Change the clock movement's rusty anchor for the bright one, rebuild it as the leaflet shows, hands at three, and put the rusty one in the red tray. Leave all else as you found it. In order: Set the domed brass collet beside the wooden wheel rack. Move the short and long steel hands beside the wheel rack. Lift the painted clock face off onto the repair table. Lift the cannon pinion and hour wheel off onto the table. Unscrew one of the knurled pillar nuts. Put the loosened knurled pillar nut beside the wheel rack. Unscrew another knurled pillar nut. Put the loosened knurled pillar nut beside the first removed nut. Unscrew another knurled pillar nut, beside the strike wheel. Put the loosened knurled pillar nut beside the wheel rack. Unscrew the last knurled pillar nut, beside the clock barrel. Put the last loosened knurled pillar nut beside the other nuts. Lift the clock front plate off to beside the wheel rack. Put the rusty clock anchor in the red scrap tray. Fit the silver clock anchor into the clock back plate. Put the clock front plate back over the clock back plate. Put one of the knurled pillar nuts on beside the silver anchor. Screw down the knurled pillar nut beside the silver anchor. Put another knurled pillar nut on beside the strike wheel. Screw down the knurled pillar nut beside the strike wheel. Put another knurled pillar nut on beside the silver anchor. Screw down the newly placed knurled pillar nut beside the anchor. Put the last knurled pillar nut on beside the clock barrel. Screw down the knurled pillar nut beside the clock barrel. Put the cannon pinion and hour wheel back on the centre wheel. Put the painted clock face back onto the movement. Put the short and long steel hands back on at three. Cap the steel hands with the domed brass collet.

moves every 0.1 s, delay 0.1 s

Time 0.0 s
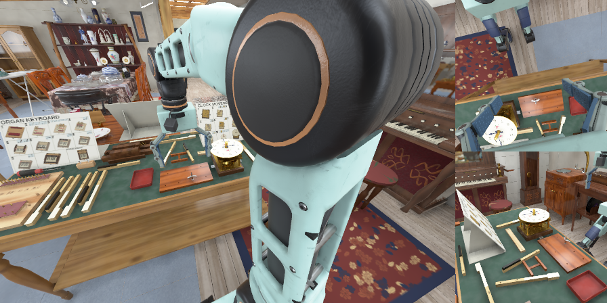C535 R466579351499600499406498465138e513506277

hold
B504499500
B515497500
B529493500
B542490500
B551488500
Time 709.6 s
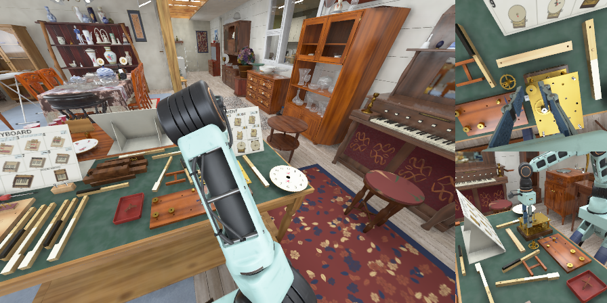C535 R486621397501600501593498537039e485526313

R500500500500469500500
R500500500500470500500
R499500500500470500500
R500500500500470500500
R500499499500470500500
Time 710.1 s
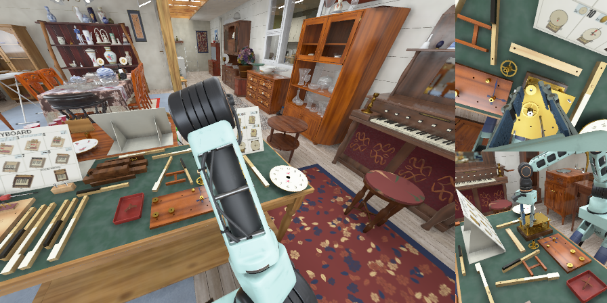C535 R486621396501600501557498582039e489525313

R500499499500470501500
R500500500500470501500
R500501500500470500500
R500500500500470500500
R500500500500470500500
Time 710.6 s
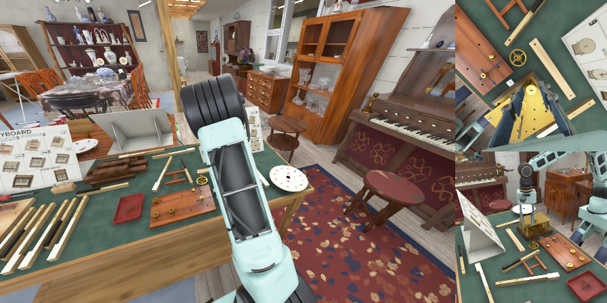C535 R487621396500600501503499600039e494523314

R500500501500470500500
R500500500500470500500
R500500500500470500500
R500500500500469500500
R500500500500470500500
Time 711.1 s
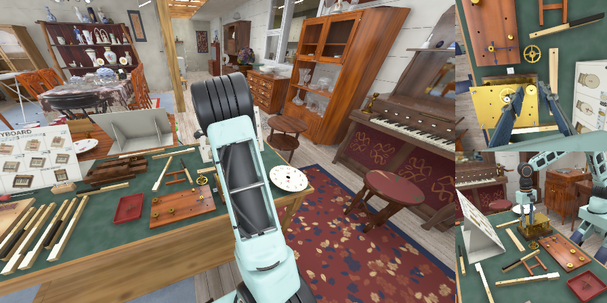C535 R487621396499600501448499585039e497523315

R500500500500470500500
R500500500500470500500
R499500501500470500500
R500500500500470500500
R500500500500470500500
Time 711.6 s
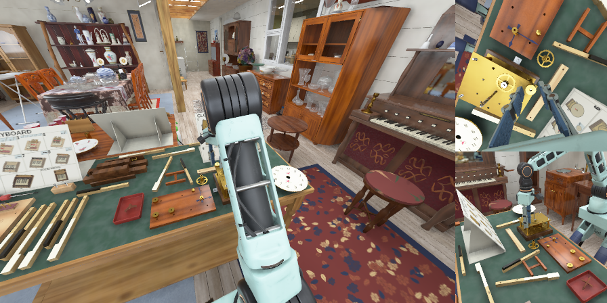C535 R487621397499600500409499542039e501522316

R501500500500470500500
R500500500500473500500
R500500499500484500500
hold
hold
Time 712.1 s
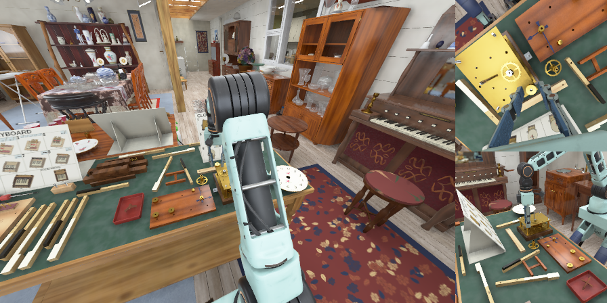C535 R488621397499600500400499501039e503522316

hold
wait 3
R500500500500500500461
hold
hold
hold
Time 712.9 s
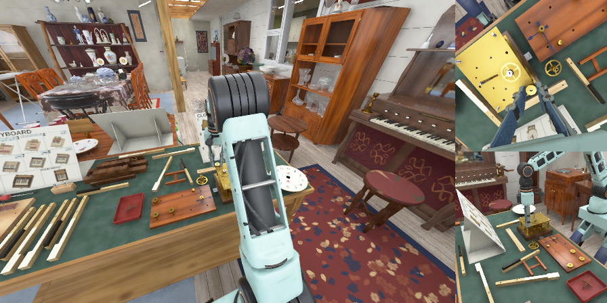C535 R488621397499600500400499500026e503522316

hold
hold
hold
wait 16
R500500500500504500500
R500500500500518500500
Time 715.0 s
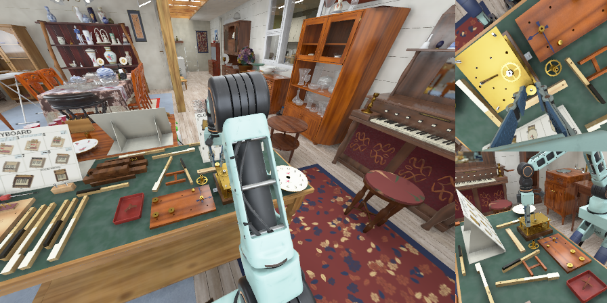C535 R488621397499600500400499501025e503522316

R500500500500532501500
R500500500500538501500
R500500500500539500500
R500500500500539500500
R500500500500539500500
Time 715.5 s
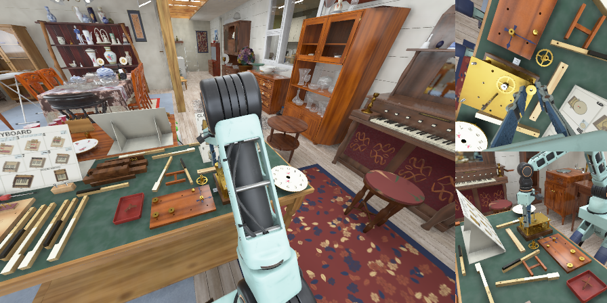C535 R487621396498600501420498560025e500522315

R500500500500539500500
R500500500500540500500
R500500500500539500500
R500500500500539500500
R500500500500538500500
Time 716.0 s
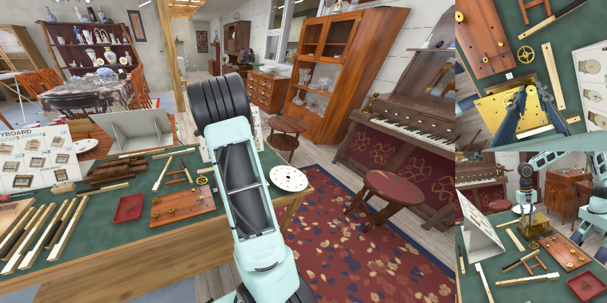C535 R487621396499600501482498598025e496523314

R500500500500538500500
R500500500500539500500
R500500500500540500500
R500500500500540500500
R500500500500539500500
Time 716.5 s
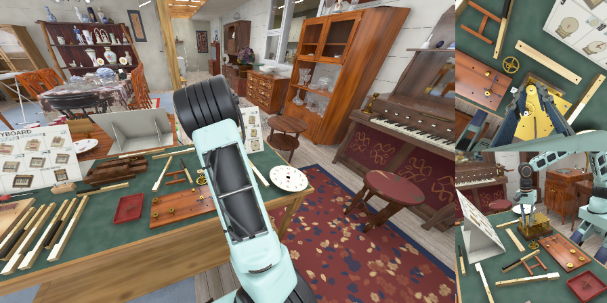C535 R486621396500600502554498584025e491524313

R500500500500539500500
R500500500499538500500
R500500500499539500500
R500500500500539500500
R500500500500536500500
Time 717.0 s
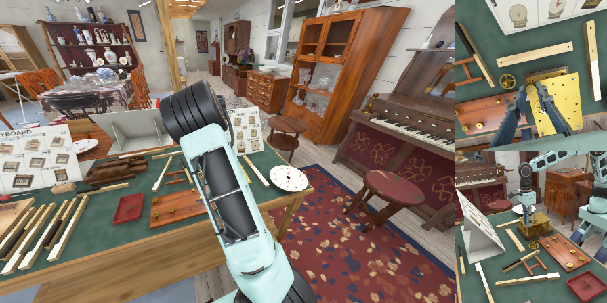C535 R486621397501600500597499525025e486526313

R500500500500521500500
hold
hold
R500500500500500500515e494503499
R500500500500500500514
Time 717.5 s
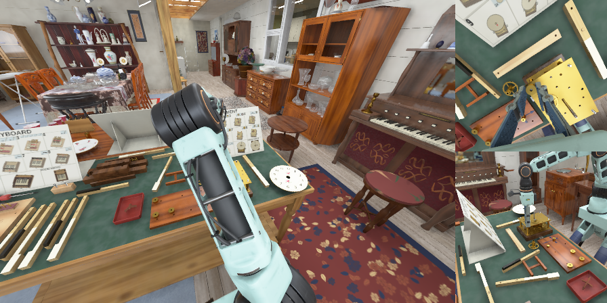C535 R486621397501600500600499499025e483527312

hold
hold
hold
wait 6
R500500500500500500461
hold
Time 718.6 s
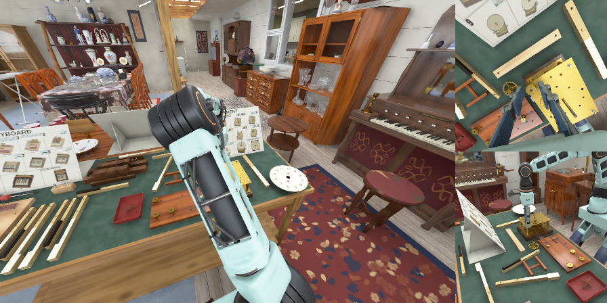C535 R486621397501600500600499499039e481528312

hold
hold
hold
hold
hold
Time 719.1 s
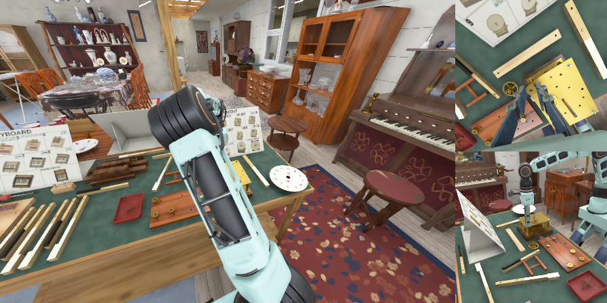C535 R486621397501600500600499499025e481528312

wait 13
R500500500500500500515
R500500500500500500514
hold
hold
hold
hold
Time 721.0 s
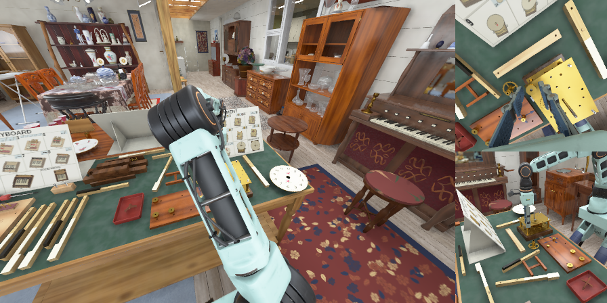C535 R486621397501600500600499499039e481528312

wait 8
R500500500500497500500
R500500500500486500500
R500500500500475500500
R500500500500470500500
R500500500500469500500
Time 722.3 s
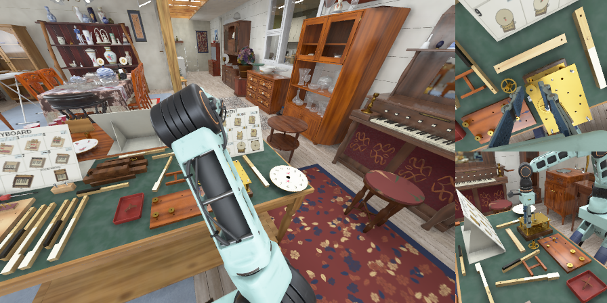C535 R486621397502600500599498514039e483527313

R500500500500469500500
R500500500500470500500
R500499500500470500500
R500499500500470500500
R500500500500470500500
